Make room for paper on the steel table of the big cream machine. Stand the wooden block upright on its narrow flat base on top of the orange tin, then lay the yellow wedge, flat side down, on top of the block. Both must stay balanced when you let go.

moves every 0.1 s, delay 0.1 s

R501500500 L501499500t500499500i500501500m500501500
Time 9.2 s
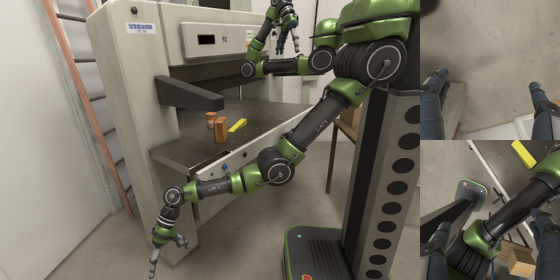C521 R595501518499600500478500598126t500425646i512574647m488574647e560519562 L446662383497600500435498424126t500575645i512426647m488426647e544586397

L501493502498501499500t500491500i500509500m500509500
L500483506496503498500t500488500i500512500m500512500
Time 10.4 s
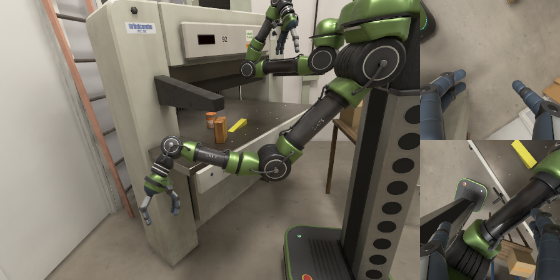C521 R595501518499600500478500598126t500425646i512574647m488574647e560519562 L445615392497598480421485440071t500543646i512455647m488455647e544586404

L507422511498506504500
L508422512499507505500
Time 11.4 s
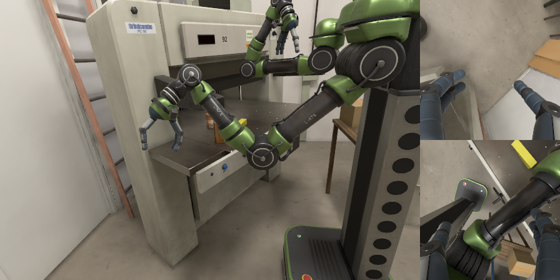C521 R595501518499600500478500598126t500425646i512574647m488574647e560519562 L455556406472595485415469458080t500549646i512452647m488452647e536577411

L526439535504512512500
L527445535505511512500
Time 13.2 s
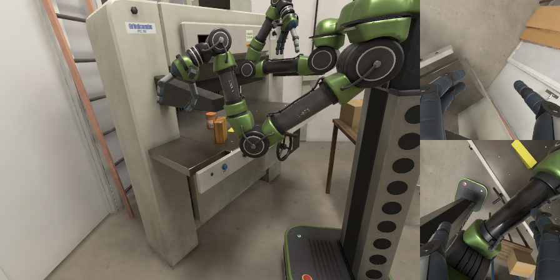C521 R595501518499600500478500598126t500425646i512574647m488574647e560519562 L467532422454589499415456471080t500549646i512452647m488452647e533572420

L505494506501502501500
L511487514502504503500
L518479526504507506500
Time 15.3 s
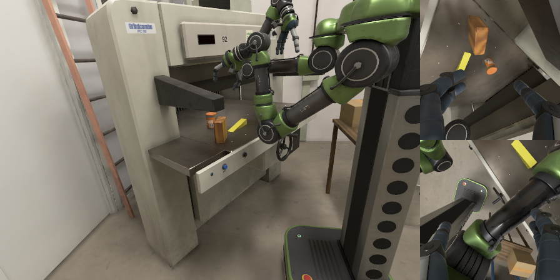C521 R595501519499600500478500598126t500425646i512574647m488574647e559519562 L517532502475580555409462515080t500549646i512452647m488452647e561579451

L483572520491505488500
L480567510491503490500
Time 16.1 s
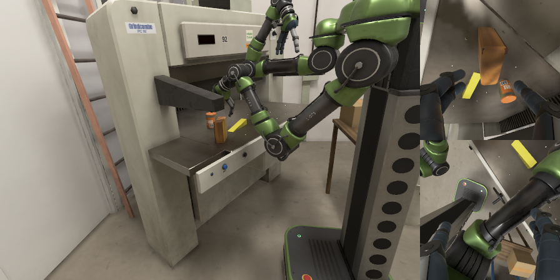C521 R595501519499600500478500598126t500425646i512574647m488574647e559519562 L508565509493590543405481525080t500549646i512452647m488452647e564587442

hold
hold
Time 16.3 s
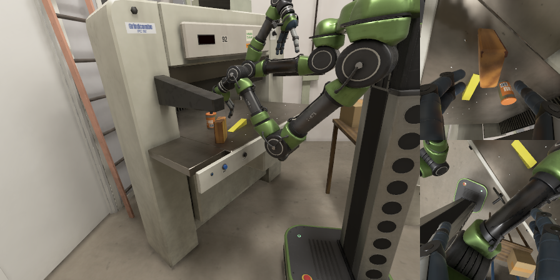C521 R595501519499600500478500598126t500425646i512574647m488574647e559519562 L508566508493590542405481525080t500549646i512452647m488452647e564587441

hold
L500511502t500497500i500504500m500504500
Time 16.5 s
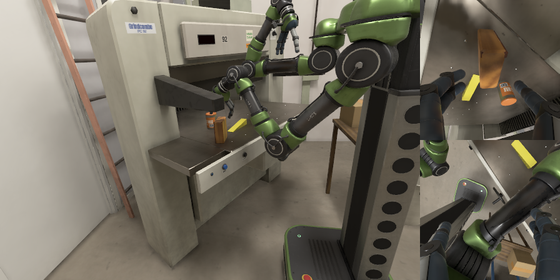C521 R595501519499600500478500598126t500425646i512574647m488574647e559519562 L508566508493591542405481525080t500549646i512452647m488452647e564587442

L498523505
L497534508
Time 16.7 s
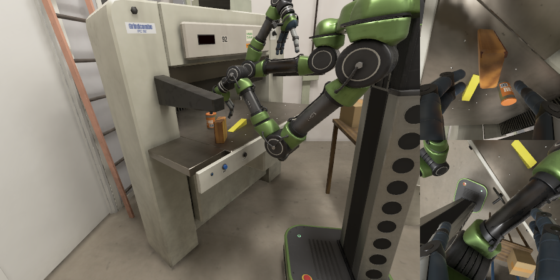C521 R595501519499600500478500598126t500425646i512574647m488574647e559519562 L507567509493591542405481525077t500548646i512453647m488453647e565588441

L497536509t500496500i500504500m500504500
L498532508
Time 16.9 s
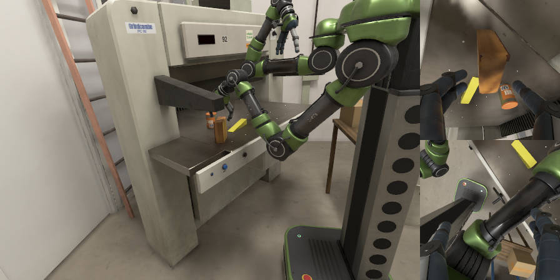C521 R595501519499600500478500598126t500425646i512574647m488574647e559519562 L507573510493591542405481525074t500546646i512455647m488455647e567590439

L499525506
L500516503t500490498i500508499m500508499
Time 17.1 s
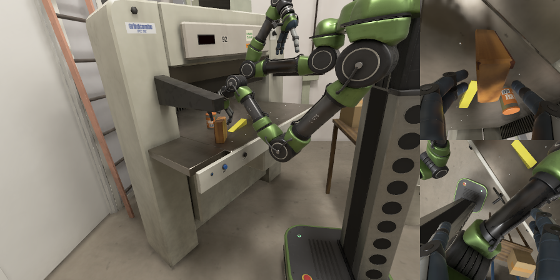C521 R595501519499600500478500598126t500425646i512574647m488574647e559519562 L506578512493591542405481525069t500544646i512457647m488457647e569591438

Lt500497499i500502499m500502499
Lt500501500i500499500m500499500
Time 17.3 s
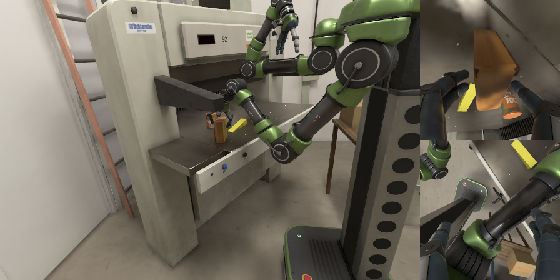C521 R595501519499600500478500598126t500425646i512574647m488574647e559519562 L506581513493591542405481525062t500540645i512461647m488461647e569592437

Li500497500m500497500
hold
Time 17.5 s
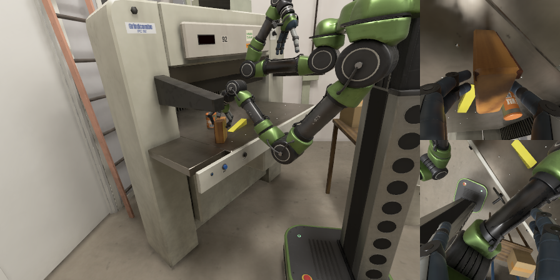C521 R595501519499600500478500598126t500425646i512574647m488574647e559519562 L506581513493591542405481525064t500541645i512460646m488460646e569592437

Lt500501500
Lt500496500i500504500m500504500
Lt500488500i500512500m500512500
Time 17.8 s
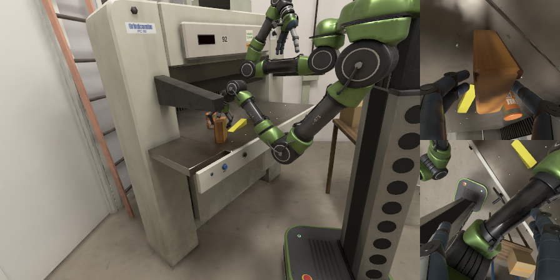C521 R595501519499600500478500598126t500425646i512574647m488574647e559519562 L506581513493591542405481525067t500543646i512459646m488459646e569592437

Li500512500m500512500
Lt500488500i500512500m500512500
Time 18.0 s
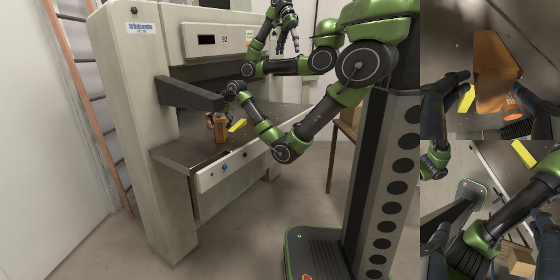C521 R595501519499600500478500598126t500425646i512574647m488574647e559519562 L506581513493591542405481525054t500536646i512465647m488465647e569592437

Lt500496499i500503500m500503500
L500499499t500488496i500509498m500508498
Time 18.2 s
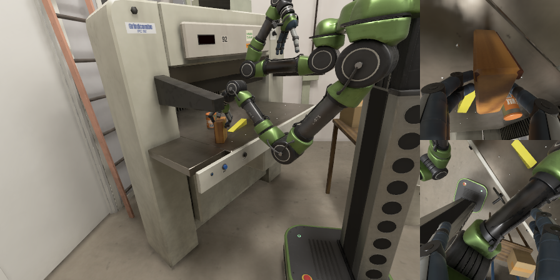C521 R595501519499600500478500598126t500425646i512574647m488574647e559519562 L506581513493591542405481525043t500531646i512469647m488471647e569592437

Lt500478491i500518495m500516495
Lt500471488i500524492m500523493
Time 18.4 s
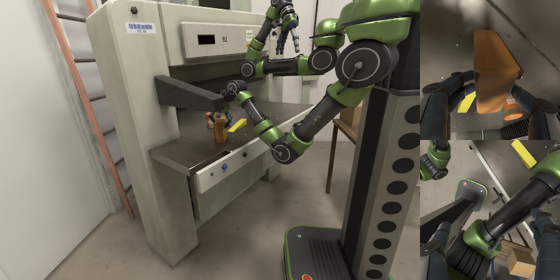C521 R595501519499600500478500598126t500425646i512574647m488574647e559519562 L506581513493591542405481525042t500529645i512469647m488471646e569592437

L500497499i500525492
L500491499t500472489i500528491m500525492
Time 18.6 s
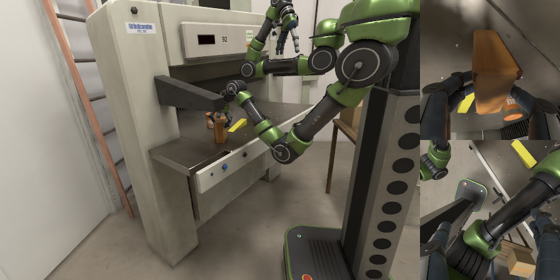C521 R595501519499600500478500598126t500425646i512574647m488574647e559519562 L506581513494591542405482525040t500527644i512469646m488471646e569592437

L500483501
L498472508m500526492
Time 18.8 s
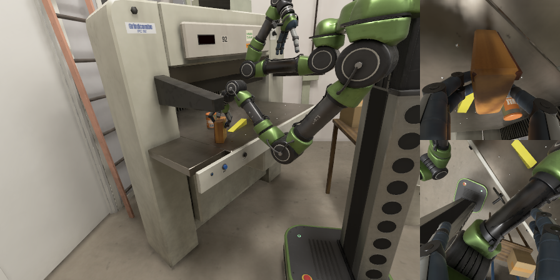C521 R595501519499600500478500598126t500425646i512574647m488574647e559519562 L506581513493591542405482525039t500527644i512470646m488471646e569591438

L496465516
L493458527
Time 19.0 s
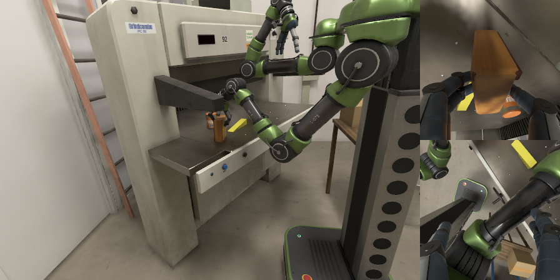C521 R595501519499600500478500598126t500425646i512574647m488574647e559519562 L506577514493591542405481525039t500527644i512470646m488471646e567589441

L489454536
L486452544
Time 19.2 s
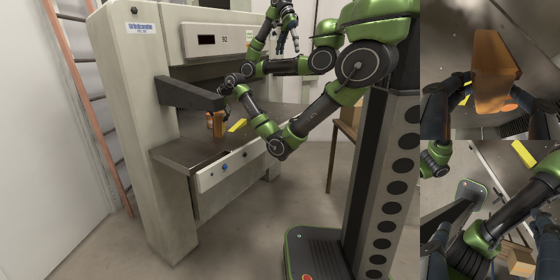C521 R595501519499600500478500598126t500425646i512574647m488574647e559519562 L505571519493591542405481525039t500527644i512470646m488471646e563583446

L484453549
L484456553
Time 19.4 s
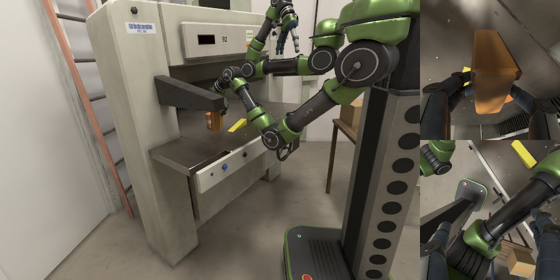C521 R595501519499600500478500598126t500425646i512574647m488574647e559519562 L502564526494591542405482525039t500527644i512470646m488471646e560576453

L484459555501500501500
L484464558
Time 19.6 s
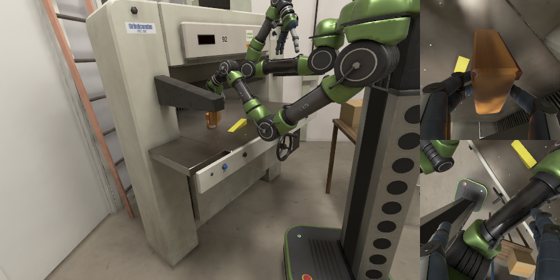C521 R595501519499600500478500598126t500425646i512574647m488574647e559519562 L500557535494591541405482525039t500527644i512470646m488471646e558568459

L485470561
L487479562
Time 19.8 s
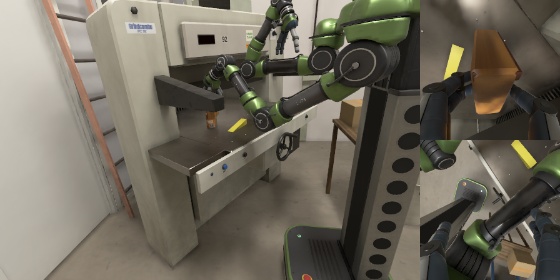C521 R595501519499600500478500598126t500425646i512574647m488574647e559519562 L497552544494591542405482525039t500527644i512470646m488471646e556559465

L490487561
L492493554
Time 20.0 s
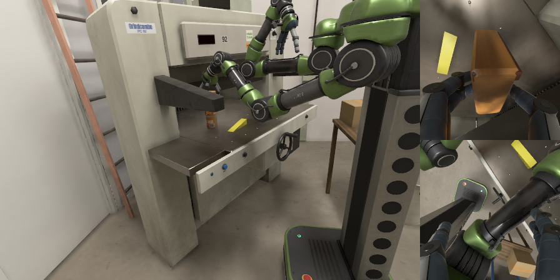C521 R595501519499600500478500598126t500425646i512574647m488574647e559519562 L495549554494591542405482525039t500527644i512470646m488471646e556550470

L495496544
L496497532
